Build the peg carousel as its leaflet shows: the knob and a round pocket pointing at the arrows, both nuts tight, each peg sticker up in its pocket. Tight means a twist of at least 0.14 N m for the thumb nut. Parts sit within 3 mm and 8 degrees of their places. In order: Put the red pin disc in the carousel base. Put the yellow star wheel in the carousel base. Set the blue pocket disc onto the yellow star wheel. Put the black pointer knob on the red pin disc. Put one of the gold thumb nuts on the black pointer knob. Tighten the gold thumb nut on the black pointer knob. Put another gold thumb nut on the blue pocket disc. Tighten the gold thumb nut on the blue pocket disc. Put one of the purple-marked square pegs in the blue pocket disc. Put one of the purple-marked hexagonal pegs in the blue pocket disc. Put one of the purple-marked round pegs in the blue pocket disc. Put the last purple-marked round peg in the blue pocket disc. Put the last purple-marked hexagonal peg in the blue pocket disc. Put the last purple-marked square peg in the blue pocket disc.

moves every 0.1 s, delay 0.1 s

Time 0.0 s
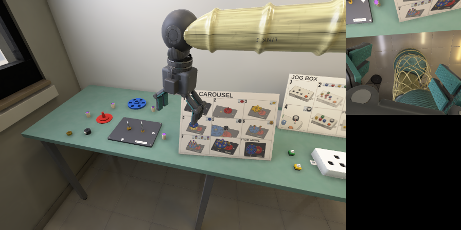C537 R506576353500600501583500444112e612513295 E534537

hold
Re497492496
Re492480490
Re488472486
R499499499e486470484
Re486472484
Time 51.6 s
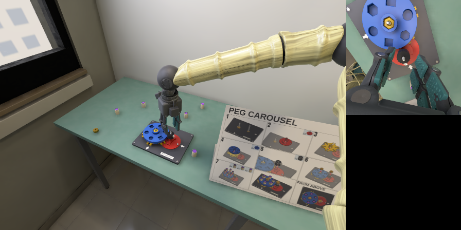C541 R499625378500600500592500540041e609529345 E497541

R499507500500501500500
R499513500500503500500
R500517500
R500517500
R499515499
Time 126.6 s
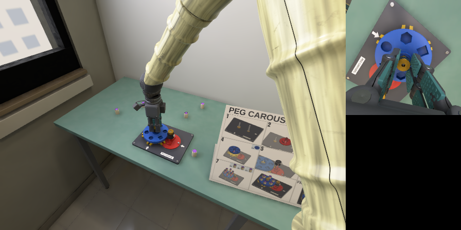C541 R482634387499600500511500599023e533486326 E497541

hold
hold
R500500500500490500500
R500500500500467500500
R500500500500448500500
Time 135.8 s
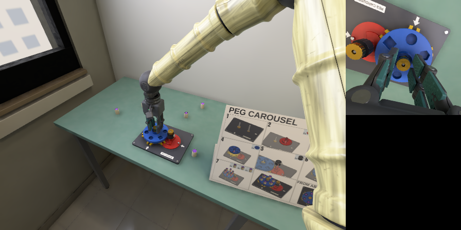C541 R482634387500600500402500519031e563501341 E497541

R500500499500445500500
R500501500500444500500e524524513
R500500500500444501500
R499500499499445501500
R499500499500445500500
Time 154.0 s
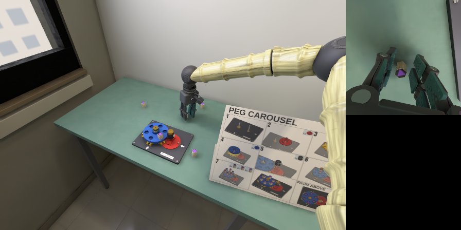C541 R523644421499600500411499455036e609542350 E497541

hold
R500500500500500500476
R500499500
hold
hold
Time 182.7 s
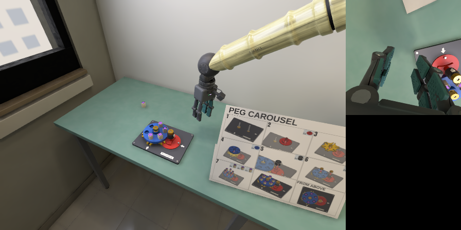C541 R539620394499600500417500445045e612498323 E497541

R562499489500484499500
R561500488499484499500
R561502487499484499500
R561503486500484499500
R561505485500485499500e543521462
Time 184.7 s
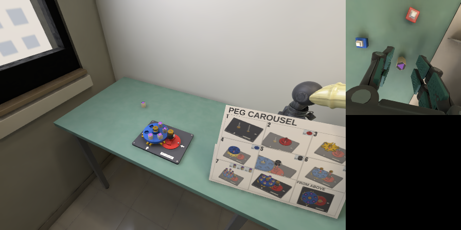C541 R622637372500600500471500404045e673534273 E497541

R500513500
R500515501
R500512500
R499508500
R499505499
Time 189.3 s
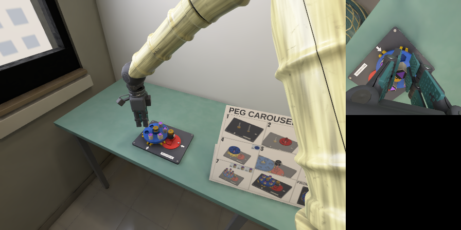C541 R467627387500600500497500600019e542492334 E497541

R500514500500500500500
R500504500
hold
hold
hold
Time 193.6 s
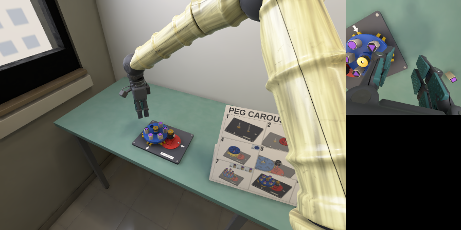C541 R464624408500600500459500591046e548507345 E497541

R492504562501464501500e490549525
R492507561501466501500
R492512556501470500500
R492515551501474500500
R494516540501480500500
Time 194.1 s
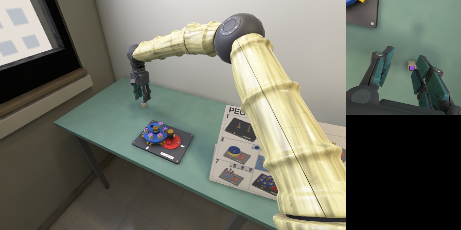C541 R461627440500600499413500549046e542534359 E497541

R496517528502486501500
R497519514502493501500
R498518504502497500500
R498510500
hold
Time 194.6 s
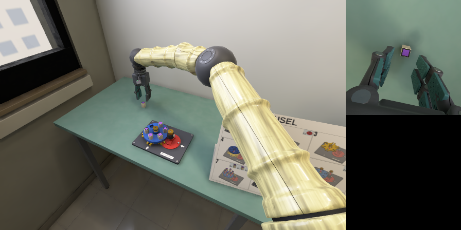C541 R459636453500600499404500528046e533552362 E497541

R500499500500500500500
hold
hold
R499507499500497500489
R499513499500495500500
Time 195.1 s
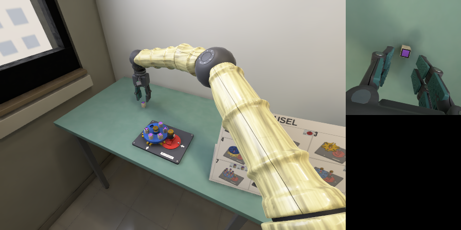C541 R459637453500600500404500528046e533552362 E497541

R499516500500496500500
R500512500
R500509499
R500506499
hold
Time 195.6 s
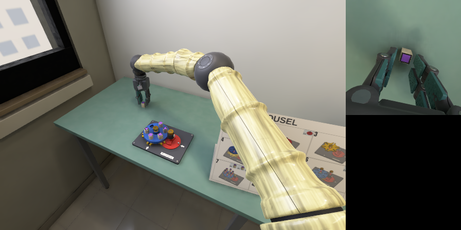C541 R459644453500600500403500523035e533556363 E497541

hold
R500499500500499500475
hold
hold
hold
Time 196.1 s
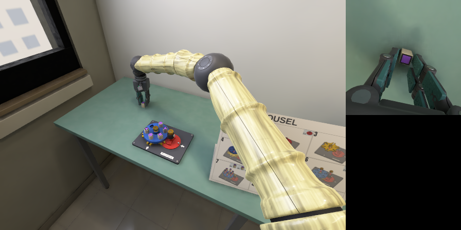C541 R459645453500600500403500522019e533556363 E497541

hold
hold
R500487500
R500475500
R501469496500498500500
R503471489500494500500
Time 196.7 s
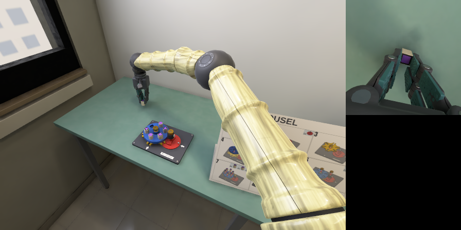C541 R459638453500600500402500522018e534551362 E497541

R506471479500490500500e521465495
R509471469500486500500e528459493
R512474461499484500500e535460491
R513480457499482500500
R514488454499480500500
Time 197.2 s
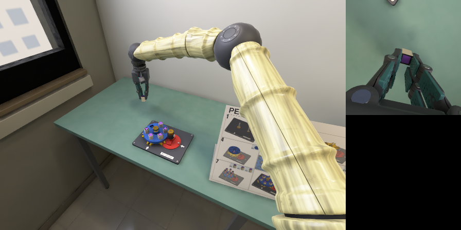C541 R463624440500600501400500502018e546535359 E497541

R514493450498479500500
R515496445498479500500
R516498444498479500500
R515500450499482500500
R512502459499486500500
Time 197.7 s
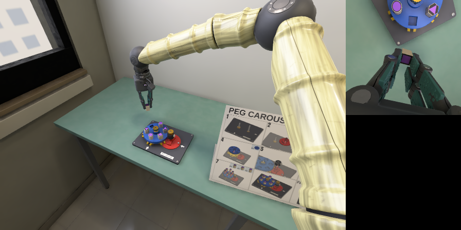C541 R470621413500600501406500465018e566521353 E497541

R507510473498490500500
R504517485499493500500
R502524494499496500500
R500524498
R499515500
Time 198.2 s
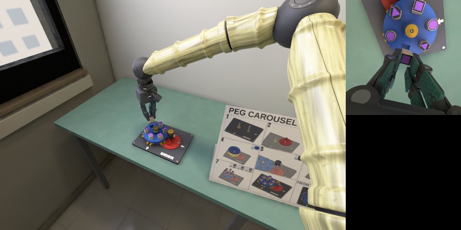C541 R474629400500600500414499449018e573522353 E497541

hold
hold
R500499499
hold
R500501500
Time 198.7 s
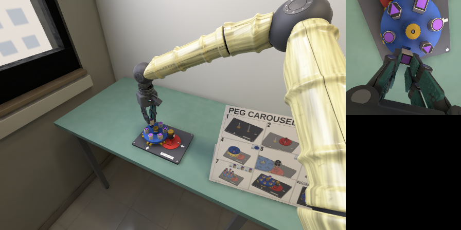C541 R474631400499600500414499449018e573522353 E497541

R500502499500499499500
R500503499
R500503499500499500500
R500504499
R500504500
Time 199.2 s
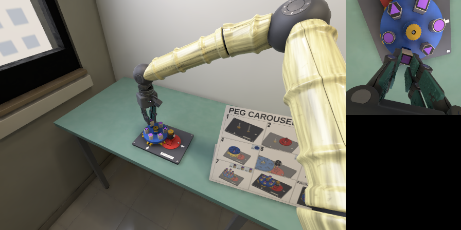C541 R474632399500600500415500447018e573523354 E497541

R500504500
R500505500e497499500
R500505499
R500504499
R500504500
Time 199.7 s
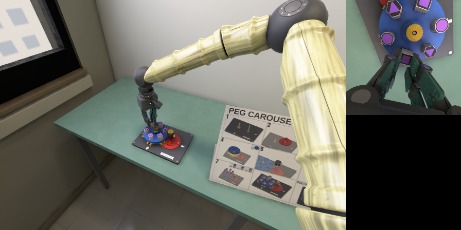C541 R474635399500600500415500447018e572523354 E497541

R500505500
R500505500
R500504500
R500503500
hold
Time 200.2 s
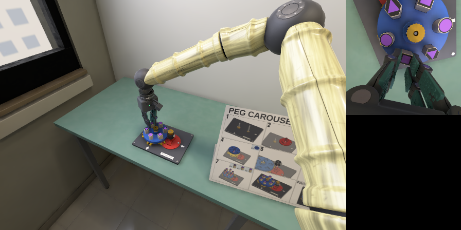C541 R474637400500600500415500447018e571525355 E497541

hold
R500501500500500500510
R500501500500500500509
hold
hold
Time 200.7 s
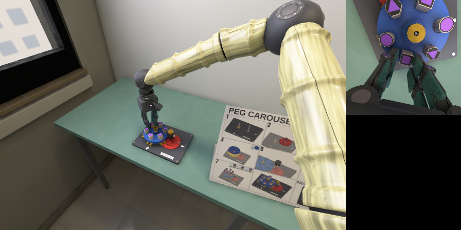C541 R474638400500600499415500447027e571525355 E497541

R499497499
R499487499
R500475500501501499540
R502463499501507499540
R503456497500514500540
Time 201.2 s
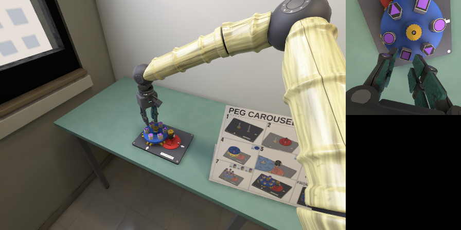C541 R474630399501600500414501449041e572522353 E497541

R507451495500521500540
R511449494500526500523
R513456492499525500500
R514467491499521500500
R517481489499517499500
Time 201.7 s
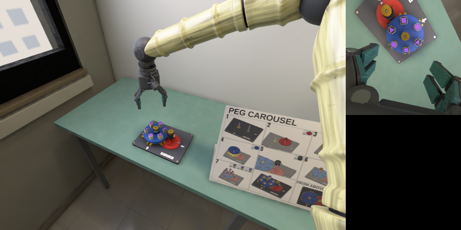C541 R480604396500600500400500491095e578503341 E497541

R521492487500513499500
R522497486500511500500
R521499487500509500500
R513500492499505500500
R504500497
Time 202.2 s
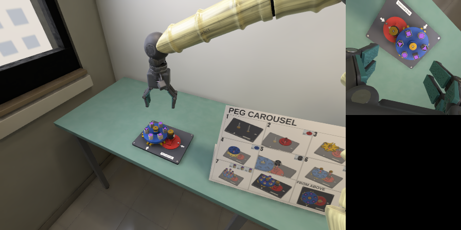C541 R490602389500600500401500510095e587497335 E497541

hold
R499500500500500499500
hold
hold
hold
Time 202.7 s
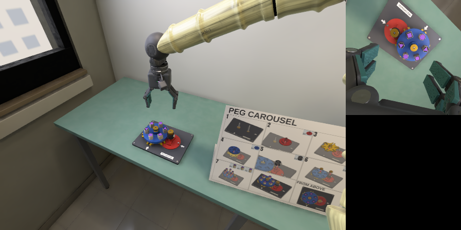C541 R491602389501600500401501510095e586497334 E497541

hold
hold
hold
hold
hold
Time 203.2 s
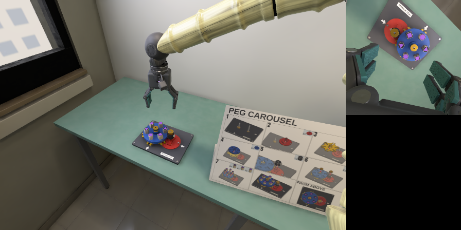C541 R491602389501600500401501510095e586497334 E497541

hold
hold
hold
hold
hold
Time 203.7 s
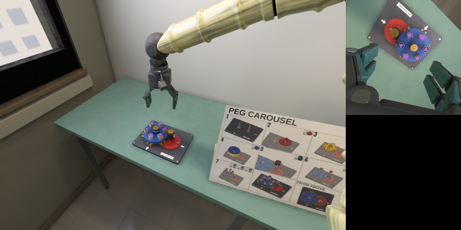C541 R491602389501600500401501510095e586497334 E497541

done
